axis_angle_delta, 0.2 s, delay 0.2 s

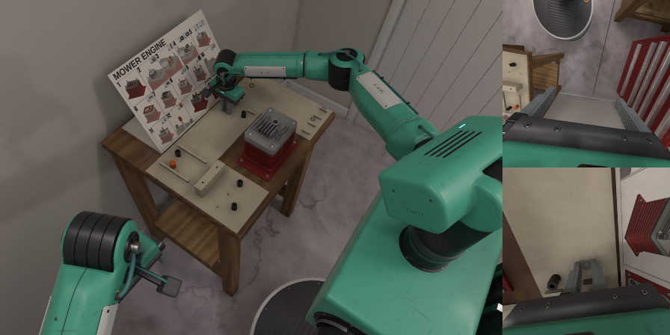R 733 -363 12, 0 0 -100, 100 0 0, 18. L 419 299 329, 0 0 -100, 0 100 0, 110. Base. Camera 181 337 971, 29 -47 -83, -82 -58 4

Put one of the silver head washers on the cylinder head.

right position: -0.2 0.1 1.2; gripper: 0.0
left position: 0.1 0.0 0.0
base: 0.0 0.0 0.0
